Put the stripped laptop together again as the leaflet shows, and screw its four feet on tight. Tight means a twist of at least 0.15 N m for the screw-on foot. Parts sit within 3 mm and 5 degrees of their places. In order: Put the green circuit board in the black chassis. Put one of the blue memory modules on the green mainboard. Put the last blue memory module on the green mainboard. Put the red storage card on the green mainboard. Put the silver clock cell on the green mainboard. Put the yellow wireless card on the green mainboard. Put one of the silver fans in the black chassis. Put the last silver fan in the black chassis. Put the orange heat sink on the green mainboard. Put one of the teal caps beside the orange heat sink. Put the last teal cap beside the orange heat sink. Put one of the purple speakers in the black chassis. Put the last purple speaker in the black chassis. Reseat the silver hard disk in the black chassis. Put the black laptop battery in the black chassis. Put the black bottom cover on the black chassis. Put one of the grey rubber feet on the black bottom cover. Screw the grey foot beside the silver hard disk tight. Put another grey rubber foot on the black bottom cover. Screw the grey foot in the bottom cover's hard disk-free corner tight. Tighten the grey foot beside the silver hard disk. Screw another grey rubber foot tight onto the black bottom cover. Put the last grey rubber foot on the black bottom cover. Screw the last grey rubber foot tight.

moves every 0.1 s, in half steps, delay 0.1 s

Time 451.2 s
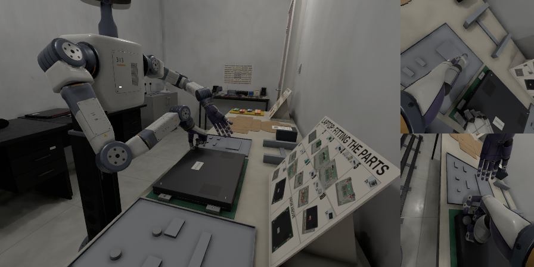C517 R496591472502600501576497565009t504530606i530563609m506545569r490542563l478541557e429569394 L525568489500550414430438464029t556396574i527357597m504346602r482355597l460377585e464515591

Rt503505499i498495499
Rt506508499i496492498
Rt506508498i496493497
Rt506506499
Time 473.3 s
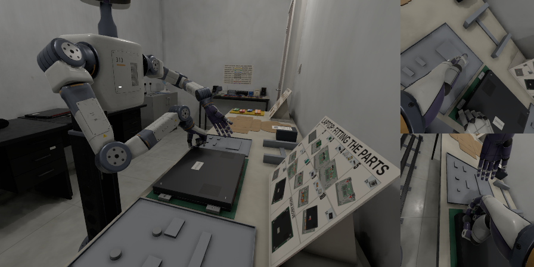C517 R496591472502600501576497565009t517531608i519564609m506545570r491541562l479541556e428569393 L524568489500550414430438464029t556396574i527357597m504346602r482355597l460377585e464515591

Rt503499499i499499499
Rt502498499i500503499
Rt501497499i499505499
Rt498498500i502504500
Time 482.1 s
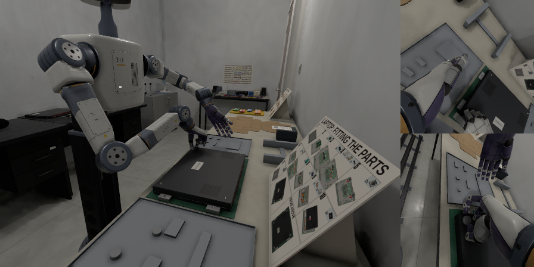C517 R496591472502600501576497565006t505532606i530560607m506545570r491541562l479541556e428569394 L525568489500550414430438464029t556396574i527357597m504346602r482355597l460377585e464514591

Rt506506499
hold
Rt507504498i497497498
Rt507504498i496497498
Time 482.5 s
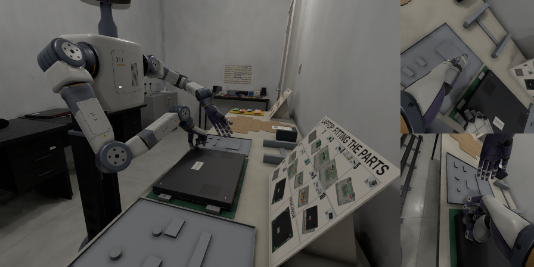C517 R496591472502600501576497565004t507533607i527559608m506545570r491541562l479541556e428569393 L525568489500550414430438464029t556396574i527357597m504346602r482355597l460377585e464514591

Rt508504497i495497497
Rt508504497i494497497
Rt508504497i494496497
Rt508504497
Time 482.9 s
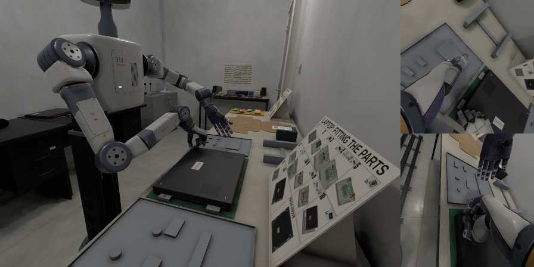C517 R496591472502600501576497565008t513532608i521563608m506545570r491541562l479541556e428569393 L524568489500550414430438464029t556396574i527357597m504346602r482355597l460377585e464515591

Rt507505497
Rt504498499i498500500
Rt503498499i499503500
Rt502497499i499504500
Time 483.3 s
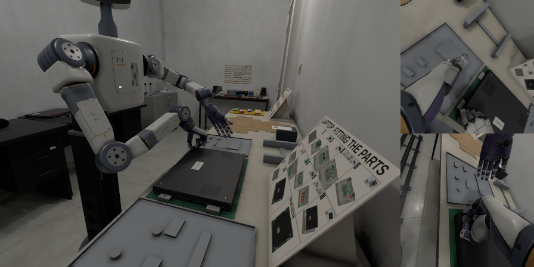C517 R496591472502600501576497565011t518529607i518564608m506545570r491541562l479541556e429569393 L525568489500550414430438464029t556396574i527357597m504346602r482355597l460377585e464515591

Rt499498499i502504499
Rt492499500i507501500
Rt487501500i511498500
Rt487503500i511495500
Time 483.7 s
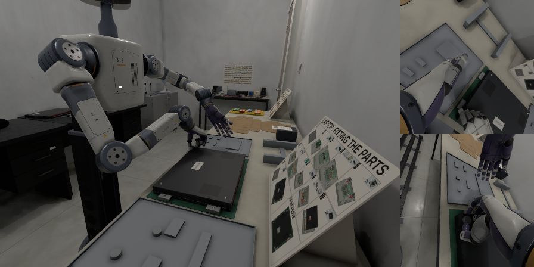C517 R496591472502600501576497565014t512527607i525567608m506545570r491541562l479541556e429569394 L525568489500550414430438464029t556396574i527357597m504346602r482355597l460377585e464515591

Rt493504500i506495500
Rt500506500i500493499
Rt504508499i496492498
Rt505508498i495493497
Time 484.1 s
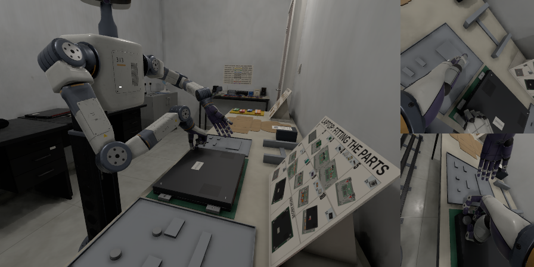C517 R496591472502600501576497565004t506532607i529558607m506545570r491541562l479541556e428569393 L525568489500550414430438464029t556396574i527357597m504346602r482355597l460377585e464514591

Rt506505499i497496499
Rt506504498i496497498
Rt507504498
Rt507504497i495497497
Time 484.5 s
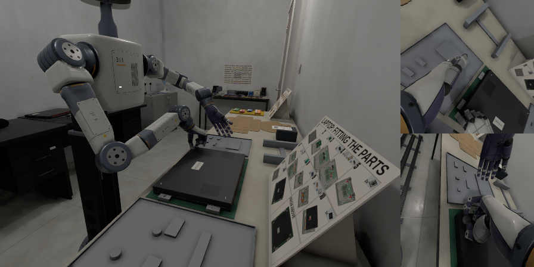C517 R496591472502600501576497565005t508533607i527560608m506545570r491541562l479541556e428569393 L525568489500550414430438464029t556396574i527357597m504346602r482355597l460377585e464514591

Rt509504497i495497497
Rt509504497i495496497
Rt508504497i495495498
Rt507504497
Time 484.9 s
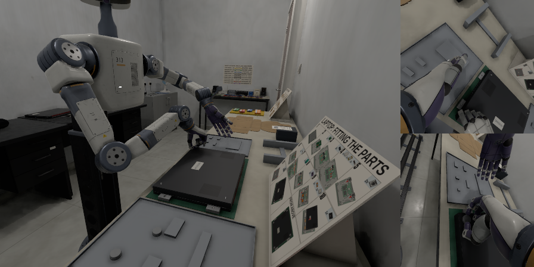C517 R496591472502600501576497565008t515531608i520564609m506545570r491541562l479541556e428569393 L524568489500550414430438464029t556396574i527357597m504346602r482355597l460377585e464514591

hold
Rt503498498i499501499
Rt502497499i499504500
Rt500497499i500505500
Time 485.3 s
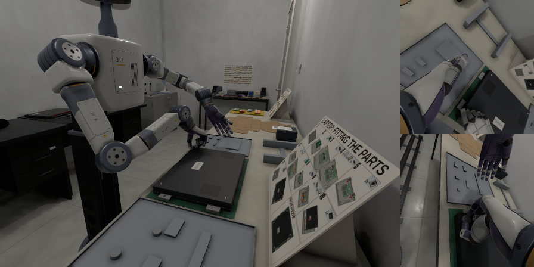C517 R496591472502600501576497565012t519528607i517565608m506545570r491541562l479541556e428569393 L525568489500550414430438464029t556396574i527357597m504346602r482355597l460377585e464515591

Rt495499500i505503500
Rt489501500i510499500
Rt487503500i513496500
Rt490504500i508495500
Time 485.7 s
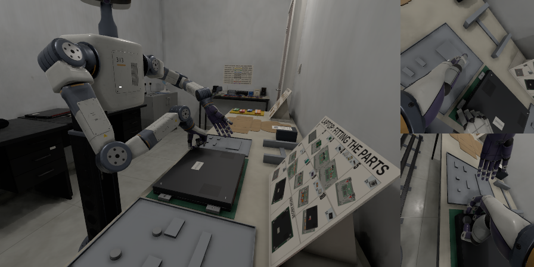C517 R496591472502600501576497565012t509528607i527566608m506545570r491541562l479541556e429569394 L525568489500550414430438464029t556396574i527357597m504346602r482355597l460377585e464515591

Rt497505500i502494499
Rt503507499i497492498
Rt505508498i495492497
Rt506506498i496495498
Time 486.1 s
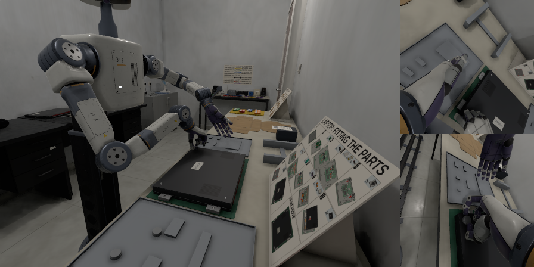C517 R496591472502600501576497565004t506533607i529558607m506545570r491541562l479541556e428569393 L525568489500550414430438464029t556396574i527357597m504346602r482355597l460377585e464514591

hold
Rt507504498i496497498
Rt507504498i495497498
Rt508503497i494497497
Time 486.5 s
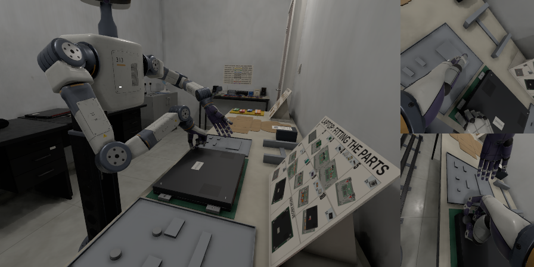C517 R496591472502600501576497565006t509532607i526561608m506545570r491541562l479541556e428569393 L524568489500550414430438464029t556396574i527357597m504346602r482355597l460377585e464514591

Rt509504497i495496497
Rt508504497i495495497
Rt508504497
hold
